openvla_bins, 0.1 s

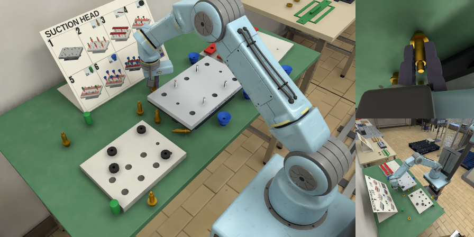R -95 -123 1106, 0 68 73, 96 -21 20, 13. Base. Camera 769, 0 -68 -73

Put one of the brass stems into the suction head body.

128 127 126 128 128 128 0 128 128 128
